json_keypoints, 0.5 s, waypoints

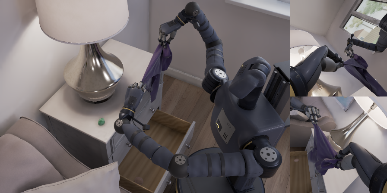R 241 -491 1009, 21 3 -98, 98 5 21, 0, tips 13 36 125, 24 46 124, 6 49 126, -10 43 56, -22 42 51. L 417 -283 967, -49 -83 -26, 31 11 -94, 0, tips 16 -42 125, 25 -50 126, 6 -46 125, -10 -43 56, -22 -42 51. Camera 692 661 2007, -19 -63 -75, -96 28 1
{"right": {"points": [215.8, -494.1, 1126.0, 231.2, -491.2, 1006.6, 250.7, -490.2, 1010.8], "thumb": [13.3, 36.0, 125.2], "index": [24.2, 46.3, 124.3], "middle": [6.4, 49.0, 126.1], "ring": [-9.8, 43.0, 55.9], "little": [-21.6, 41.7, 51.1]}, "left": {"points": [476.2, -182.6, 997.5, 420.5, -281.6, 957.4, 414.3, -283.7, 976.3], "thumb": [16.4, -42.3, 124.8], "index": [24.6, -50.3, 125.7], "middle": [6.2, -46.1, 125.1], "ring": [-10.5, -42.9, 55.8], "little": [-21.9, -41.9, 51.1]}}

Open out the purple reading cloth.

{"right": {"points": [214.7, -503.4, 1095.5, 226.6, -503.6, 975.7, 246.2, -503.7, 979.3], "thumb": [19.2, 74.4, 106.2], "index": [17.7, 30.9, 116.3], "middle": [3.5, 30.5, 114.9], "ring": [-10.0, 43.2, 55.7], "little": [-21.2, 41.7, 51.1]}, "left": {"points": [480.0, -200.9, 1000.9, 417.2, -290.8, 951.1, 413.2, -296.2, 970.0], "thumb": [19.5, -77.4, 106.0], "index": [18.4, -32.6, 117.4], "middle": [3.4, -31.0, 114.5], "ring": [-10.7, -43.0, 55.8], "little": [-21.2, -41.1, 51.8]}}
